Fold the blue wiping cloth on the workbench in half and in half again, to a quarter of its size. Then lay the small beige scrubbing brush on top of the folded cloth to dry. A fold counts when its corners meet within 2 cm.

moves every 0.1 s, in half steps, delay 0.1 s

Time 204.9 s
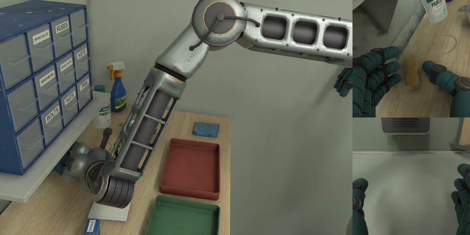C529 R694609518500600500401500515202t500381732i537616735m500616735r463616735e748443457 L430658456452534581583548529052t500541732i537461734m500461734r463461734e525538425

hold
L502496500
L502496501
hold
L502496501
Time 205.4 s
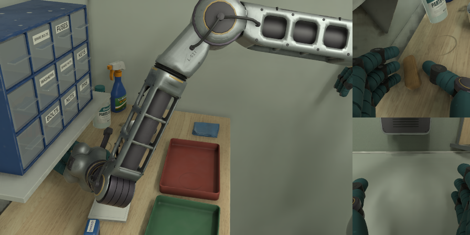C529 R695609518500600500401500515202t500381732i537616735m500616735r463616735e748443457 L430658457452534581583548529052t500541732i537461734m500461734r463461734e525537425

hold
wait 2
Lt500494500i500505500m500505500r500505500
L503496497t500488500i500511500m500511500r500511500
Lt500487500i500512500m500511500r500511500
Lt500487500i500512500m500512500r500512500
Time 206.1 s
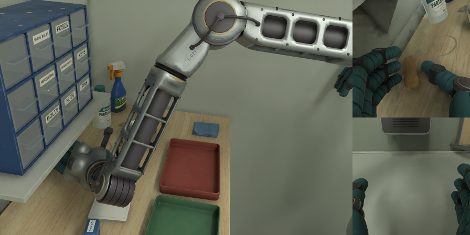C529 R694609518500600500401500515202t500381732i537616735m500616735r463616735e748443457 L430658457452534581583548529042t500536732i537466734m500466734r463466734e525537425

Lt500494500i500505500m500505500r500505500
Lt500495500i500505500m500505500r500505500
Lt500497499i500501500m500501500r500501500
Lt500493497i500502499m500502499r500503499
Lt500490495i500504498m500504498r500506497
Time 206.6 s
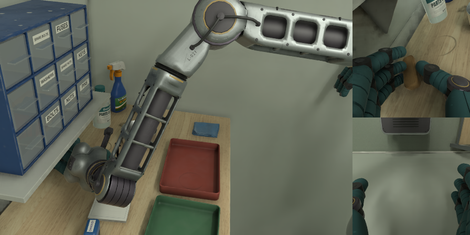C529 R695609518500600500401500515202t500381732i537616735m500616735r463616735e748443457 L431658457452534581583549529020t500525732i537477734m500477734r463475735e525537425

Lt500489495i500504498
Lt500491497i500504499m500504499r500508497
L501494498t500493498
Lr500510497
Lr500511497
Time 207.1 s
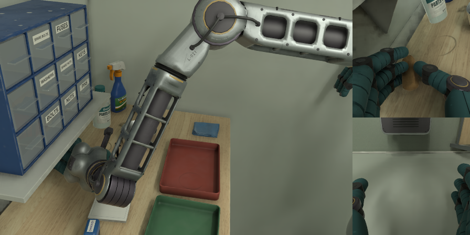C529 R695609518500600500401500515202t500381732i537616735m500616735r463616735e748443457 L431658457452534581583548529011t500520730i537482732m500481733r463474734e525537425

Lt500493498m500501500
hold
L506492499
L514488497
L522484496
L528482495
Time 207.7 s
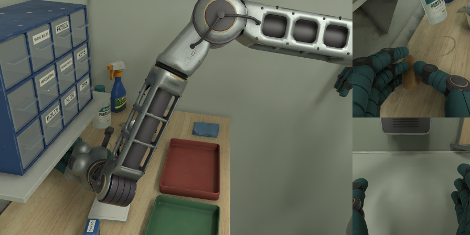C529 R694609518500600500401500515202t500381732i537616735m500616735r463616735e748443457 L432657457452534581583549529010t500520730i537483732m500482733r463474735e525536426

L536484497
L548486496
L552488495t500494498m500501500
L548488494
L534492495
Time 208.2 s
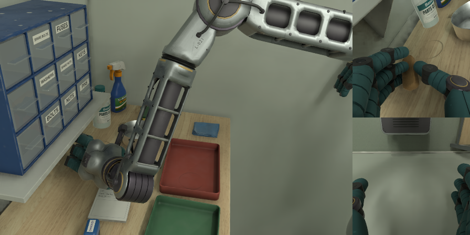C529 R695609518500600499401500515202t500381732i537616735m500616735r463616735e747443457 L442654456451534580582549530010t500520731i537483732m500482733r463474735e527529427

L516494496t500495498
L503496497
Lr500510497
Lm500499500
hold
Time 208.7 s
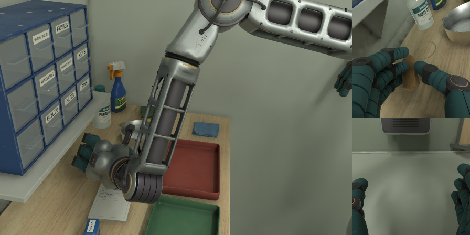C529 R694609518500600500401500515202t500381732i537616735m500616735r463616735e747443457 L446654456452534581582549529010t500521731i537483732m500482733r463475735e527527427

Lt500496499
L503496495
hold
Lt500494498
hold
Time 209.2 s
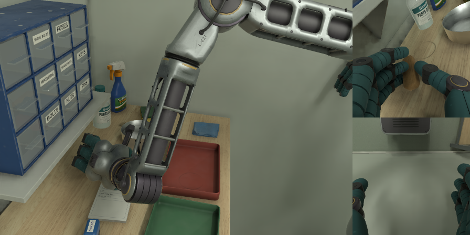C529 R695609518500600500401500515202t500381732i537616735m500616735r463616735e748443457 L446654455452534581583548529012t500522731i537483732m500482733r463475735e527528427

Lt500495498
L506492499i500499501r500508498
L529478501
L554460503r500508497
L578446505t500496499r500507497
L591442508m500499501
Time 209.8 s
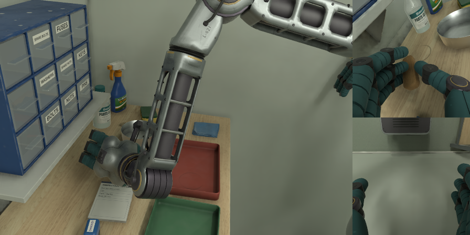C529 R694609518500600499401501515202t500381732i537616735m500616735r463616735e747443457 L453649456451534580582549530012t500522731i537481733m500482733r463475735e528523428

L594450521t500497499r500507498
L593464540
L590480560i500499500
L587490573t500497499r500506498
L587496575m500499500e510490541
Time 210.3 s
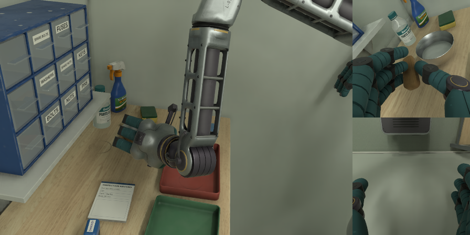C529 R695609518500600499401500515202t500381732i537616735m500616735r463616735e747444458 L477640465450535579582549530014t500523732i537481733m500480734r463476735e534506433

L591496574
L592494569
L592492567r500507498
L590492570
L589494572t500496499m500501500
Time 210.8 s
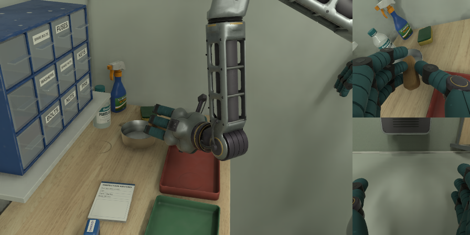C529 R695609518500600500401500515202t500381732i537616735m500616735r463616735e747443457 L500639484450534580582549530015t500523732i537481733m500480734r463476735e537502443

L589494572
L588494570
L589496572r500506498
L588504570t500497499m500499500
L588518568r500505498
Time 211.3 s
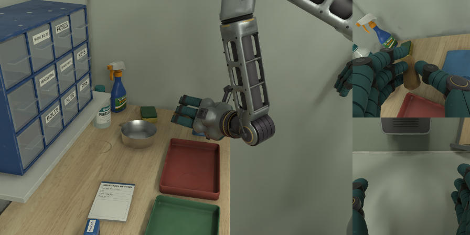C529 R695609518500600500401500515202t500381732i537616735m500616735r463616735e747443457 L522639504451534580582549529014t500523732i537481733m500480734r463476734e540502453

L584528563
L581534558i500499500
L575532551
L556528535r500506498
L536524522t500496498i500501500
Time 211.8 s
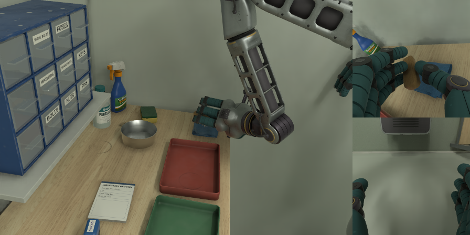C529 R694609518500600500401500515202t500381732i537616735m500616735r463616735e747443457 L542647519451534580582549529015t500523732i537480733m500479734r463476734e540516468

L518524508m500501500
L509522502t500495498
L504522501t500494498i500501500r500507498
L502520500
L502512500m500501500
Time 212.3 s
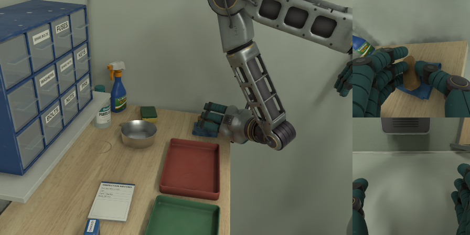C529 R695609518500600500401500515202t500381732i537616735m500616735r463616735e747443457 L546654522452534581582549529014t500523732i537481733m500480734r463476734e539527472

hold
hold
Lt500496499r500506498
Lt500497499m500499500r500505499
L501498498t500499500m500499500r500502500
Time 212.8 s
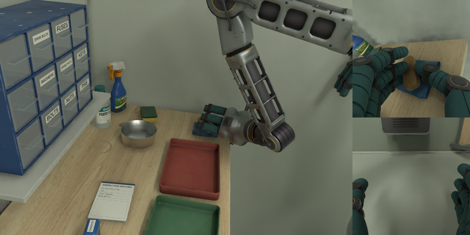C529 R695609518500600500401500515202t500381732i537616735m500616735r463616735e747443457 L546656522452534581583549529013t500523732i537481733m500481734r463476734e539529472

L501500498t500501500i500499500r500499500
Li500498500m500499500
Lt500502499i500497500m500498500r500498499
Lt500502499i500497500m500497500r500498499
L501492498t500507500i500494500m500493500r500494500
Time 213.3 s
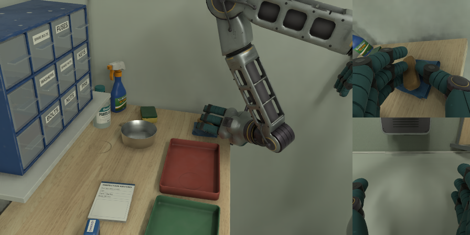C529 R694609518500600500401500515202t500381732i537616735m500616735r463616735e747443457 L546656522452534581583548529017t500525732i537479733m500479734r463473734e539529472

L501472498t500512500i500488500m500488500r500490500
L501452496t500514500i500486501m500486501r500488500
L499440488t500510500i500489501r500493500
L490442476r500498500
L474454455e503452472
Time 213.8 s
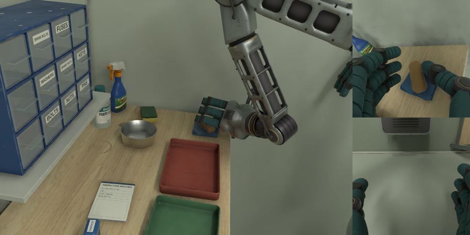C529 R695609518500600499401500515202t500381732i537616735m500616735r463616735e747443457 L545647520452534581583548529047t500539732i537464734m500464735r463461734e540520470

L460466434e493464458
L454470419m500499500
L453468413
L458470416
L460472426
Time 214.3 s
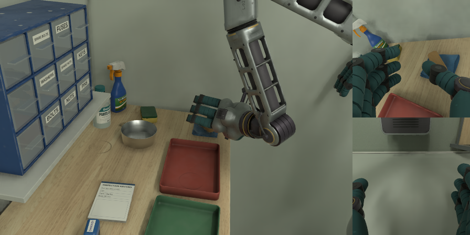C529 R694609518500600499401500515202t500381732i537616735m500616735r463616735e747443457 L535639503452534581583548528050t500540732i537463734m500463735r463462734e539508459

L469478442
L477482458
L490490476
hold
hold
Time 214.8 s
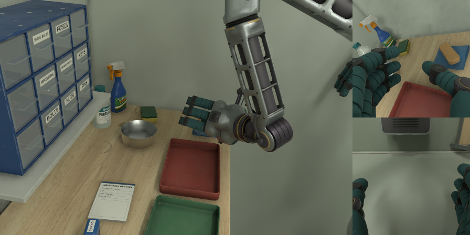C529 R694609518500600499401500515202t500381732i537616735m500616735r463616735e747443457 L529635491453534581583548528050t500540732i537463734m500462735r463462734e539503449

hold
hold
hold
L501496498
hold
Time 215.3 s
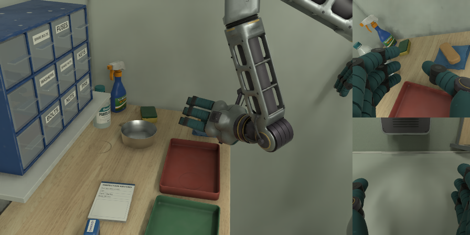C529 R694609518500600500401500515202t500381732i537616735m500616735r463616735e747443457 L529635491452534581583548529050t500540732i537463734m500462735r463462734e538503449

hold
hold
hold
hold
hold
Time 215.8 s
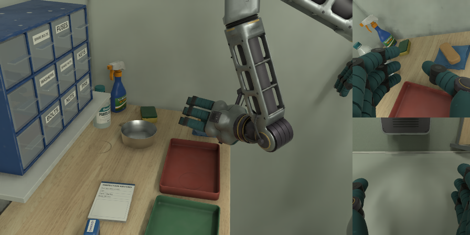C529 R695609518500600500401500515202t500381732i537616735m500616735r463616735e747443457 L529635491452534581583548529050t500540732i537463734m500462735r463462734e538503449

done
